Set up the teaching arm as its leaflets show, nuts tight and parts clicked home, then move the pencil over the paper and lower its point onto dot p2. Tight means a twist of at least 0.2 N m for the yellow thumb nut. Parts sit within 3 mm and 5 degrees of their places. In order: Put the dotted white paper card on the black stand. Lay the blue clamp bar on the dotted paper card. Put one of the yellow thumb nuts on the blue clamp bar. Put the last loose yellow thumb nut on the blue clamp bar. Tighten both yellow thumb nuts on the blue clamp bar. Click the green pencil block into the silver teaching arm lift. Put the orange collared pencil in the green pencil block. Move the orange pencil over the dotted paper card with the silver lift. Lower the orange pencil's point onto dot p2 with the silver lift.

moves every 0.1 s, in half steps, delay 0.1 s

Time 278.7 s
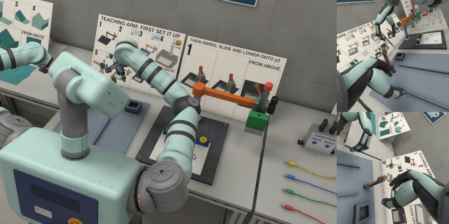C544 R468688491511599505457500590035t513515605i518564605m504563605e528668425 L422701480523591464415500447044t513489604i518432606m503432605e341653433

B504528501
B505531501
B503523501
hold
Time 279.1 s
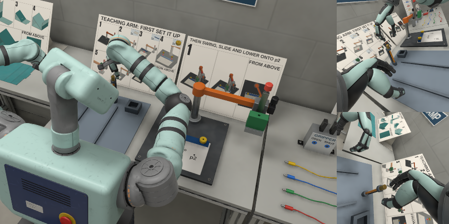C544 R458688496511599505456500590035t513515605i518564605m504563605e519668430 L413701485523591464415500447044t513489604i518432606m503432605e331653438

hold
hold
hold
hold
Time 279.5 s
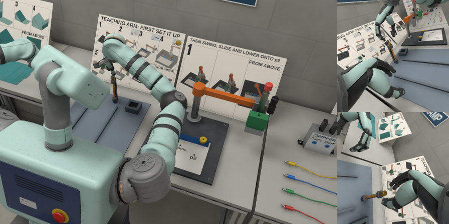C544 R458687496511599506456500590035t513515605i518564605m504563605e518668431 L412700485522591465415500447044t513489604i518432606m503432605e329653439

R488500503
hold
hold
hold
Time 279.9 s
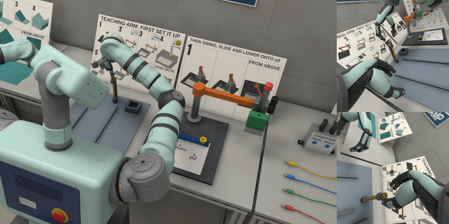C544 R455688497512599505456501590035t513515605i518564605m504563605e517668431 L410701486523590464415500447044t513489604i518432606m503432605e329653438

hold
R506514503
R511532507500500502500
R509534505
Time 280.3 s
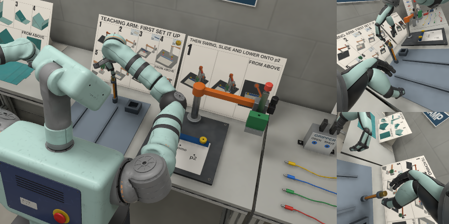C544 R457689497511599505456500590035t513515605i518564605m504563605e517669431 L410701486523591464415500447044t513489604i518432606m503432605e329653438

R506530499
R504516498
hold
hold
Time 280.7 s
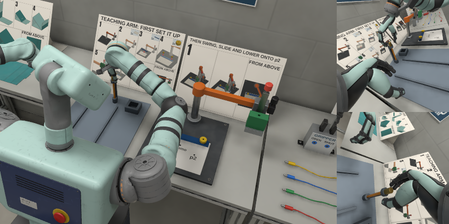C544 R458696498510599505456500590035t513515605i518564605m504563605e519674430 L411701486523591464415500447044t513489604i518432606m503432605e329653438

Rt500503500i500497500m500497500
Rt500505500i500495500m500495500
Ri500495500m500495500
Rt500505500i500495500m500495500
Rt500505500i500495500m500495500
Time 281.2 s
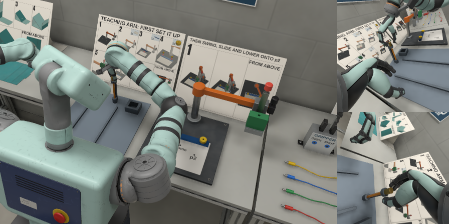C544 R458696498510599505456500590028t513519605i518560605m504559605e519674430 L410701486523591464415500447044t513489604i518432606m503432605e329653438

Rt499505500i500495500m500495500
Rt499505500i500494500m500495500
Rt500505500i500494500m500495500
Rt500505500i500494500m500495500
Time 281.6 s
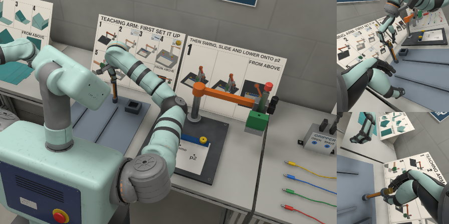C544 R458696498510599505456500590017t513524605i518554606m504553605e519674430 L410701486523591464415500447044t513489604i518432606m503432605e329653438

Rt500505500i500499500m500495500
Rm500495500
Rt500500499m500495500
R502494496m500495500
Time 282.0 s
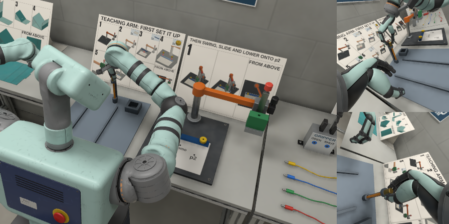C544 R458696498510599505456500590009t512528605i518553606m504547606e519674430 L410701486523591464415500447044t513489604i518432606m503432605e329653438

R502480496t500505498i500494498m500500499
R500464496t501510498i500492498m500499499
R500448496t501514497i499490497m500498498
R502438496
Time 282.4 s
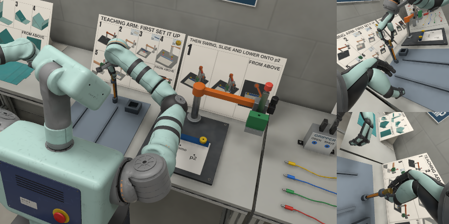C544 R458692498510599505456500590007t512529604i518552606m504545605e518671431 L410701486523591464415500447044t513489604i518432606m503432605e329653438

R502430498i499490497m500498499
R502426498m500499499
R502424496i500489496
R502426496
